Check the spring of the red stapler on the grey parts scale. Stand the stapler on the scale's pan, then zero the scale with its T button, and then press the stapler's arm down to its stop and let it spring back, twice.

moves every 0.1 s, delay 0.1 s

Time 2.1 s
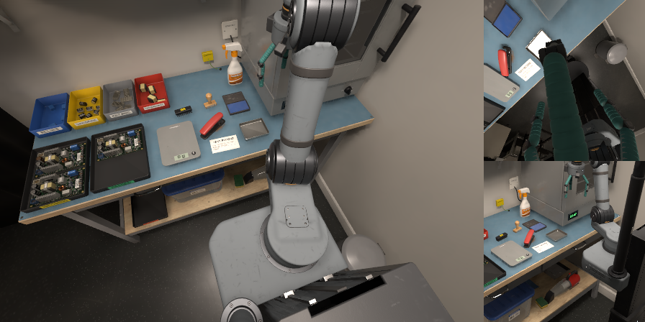C559 R537620397500600499595500532128e533544338

hold
R497502501
R492505502500500500495
R482510504
R472517507500499500490
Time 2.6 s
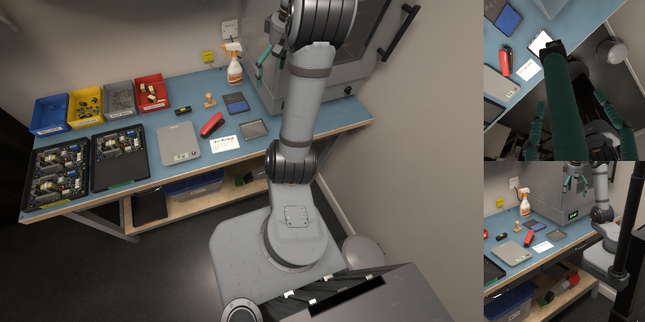C559 R535621398500600500595500531125e532544339

R463522509
R458525510500500500493
R456526510501500500500
R456527510501499500492
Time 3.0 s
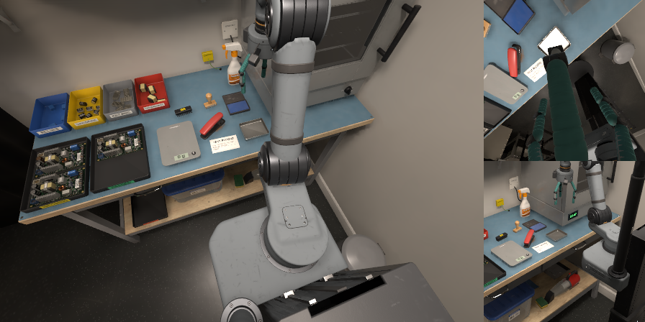C559 R519631402500600499595500532112e525546344

R457529510
R458530511501499501492
R459531511
R460533510501499501495
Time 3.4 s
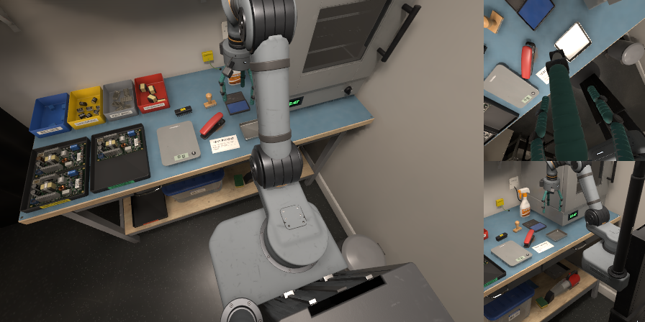C559 R500644406501600499594500533101e514551351

R461534509
R462535509501499501497
R464537509
R466539509501499500497
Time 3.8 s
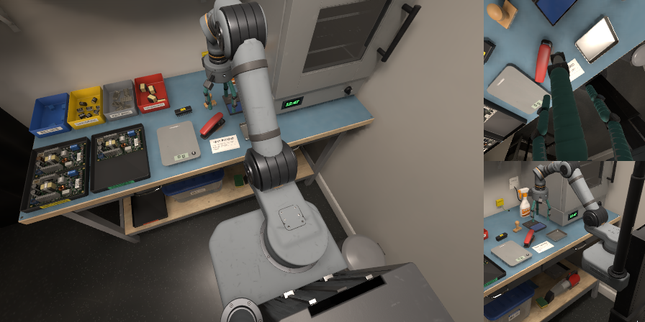C559 R484659410500600498594500534095e503560359

R468537509
R471534508
R479527506502500501500
R487518504
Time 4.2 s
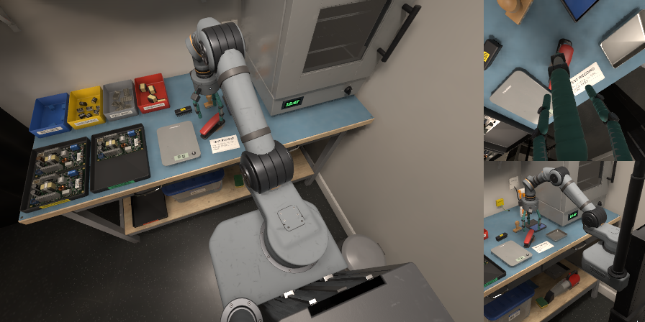C559 R471675413501600498594499535092e492572366

R494509503
R498503501501500501503
R500500501500500501503
R500500501500500500503
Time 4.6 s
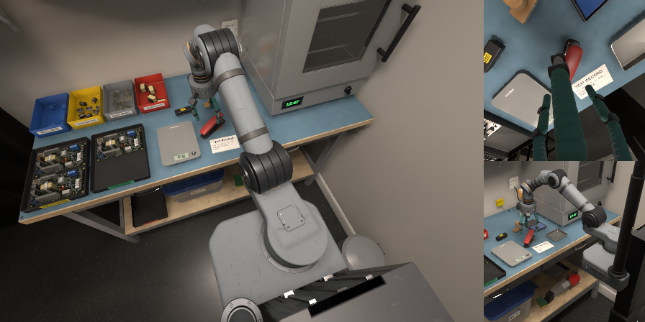C559 R468679414500600500594500535095e489576367

R500500501500500500496
R500500500
hold
hold
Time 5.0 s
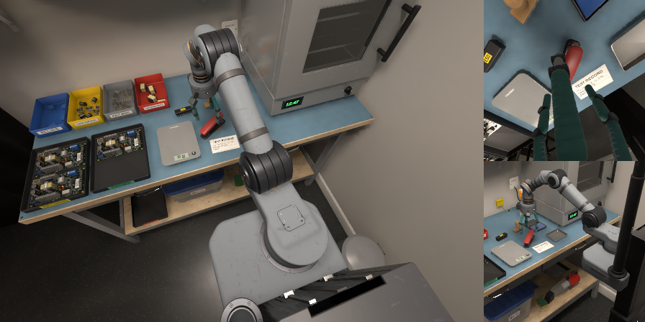C559 R468679414500600500594500535091e489576367

R500500500500500500497
R500504500
R500510501500500500493
R500518501
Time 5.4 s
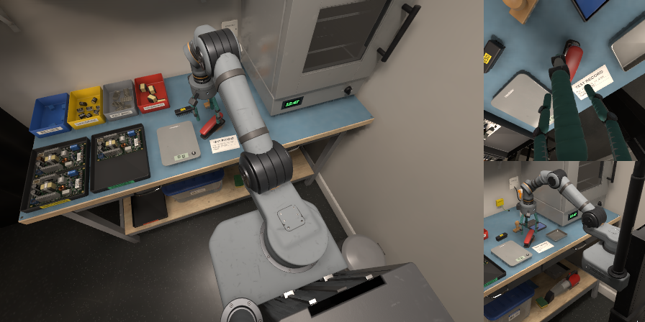C559 R468680414500600500594500535087e489576368

R500523501500500500491
R499523501
R500520501501499500494
R500515501
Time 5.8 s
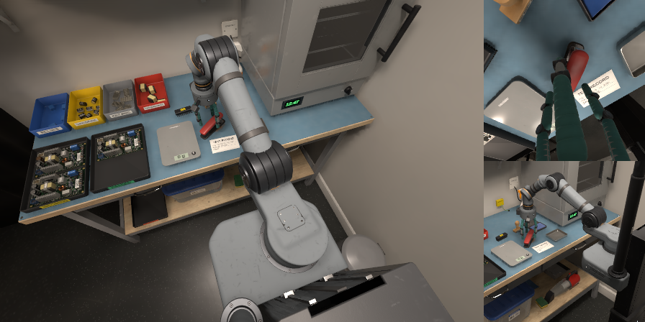C559 R468689415500600499594500535075e488582370

R500510500
R500505500
R500502500
hold
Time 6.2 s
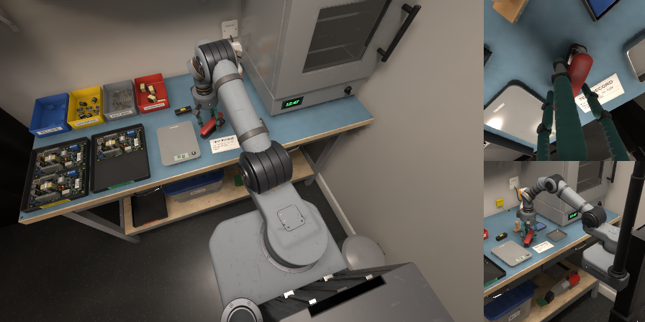C559 R468693415500600500593500536072e487584371

R500500500500500500467
hold
hold
hold
hold
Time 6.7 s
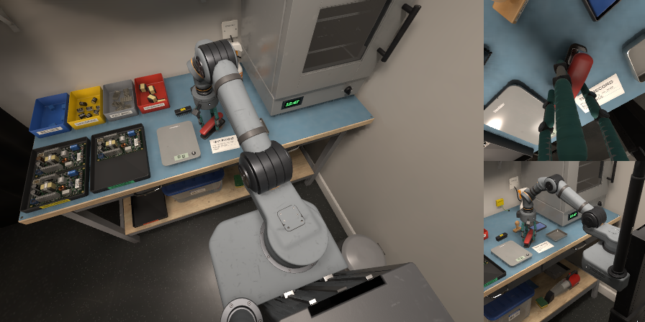C559 R468693415500600500593500536060e487585371

hold
hold
hold
hold
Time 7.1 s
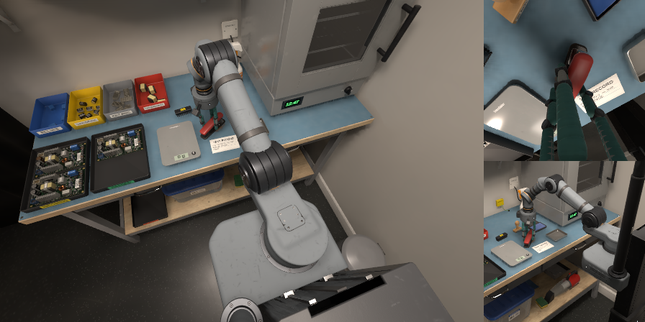C559 R468693415500600500593500536051e487585371

hold
R500493500
R500485500
R496476498
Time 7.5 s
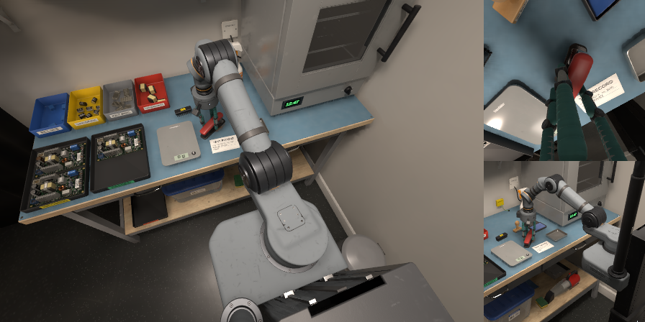C559 R468692415500600500593500536050e488584371

R492472495
R489478494
R488489494
R492497496
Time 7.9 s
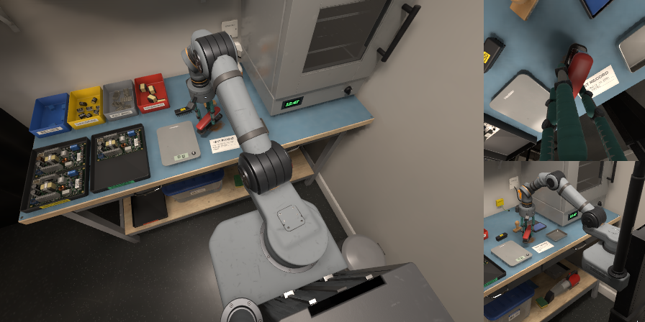C559 R465682414500600500593500536050e487578368

R497499499
R500499500
hold
R499499500
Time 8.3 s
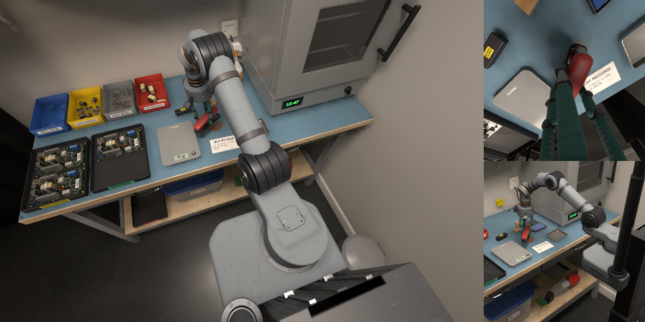C559 R463682412500600500593500536050e486578367

R495499498
R489500495
R479500490500499500500
R469500485500498500500
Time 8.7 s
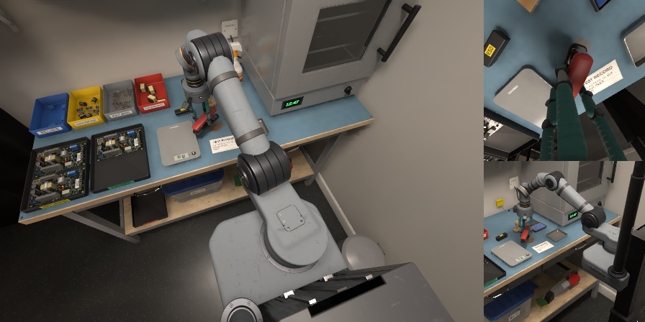C559 R461682411500600500593500536050e484578366

R461499481
R457500480500498500500
R456500480
R458501481500498501500
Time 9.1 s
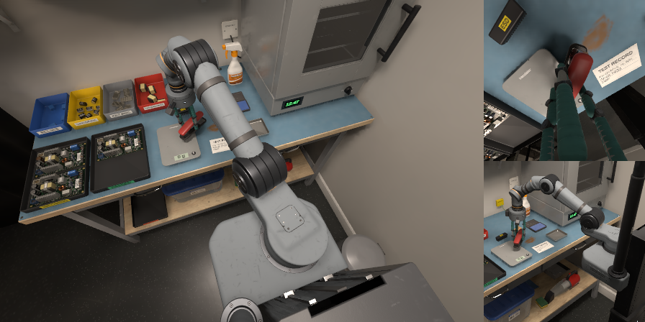C559 R445682405501600500592500538050e474580361

R465504484
R474507488
R486511493
R494512498
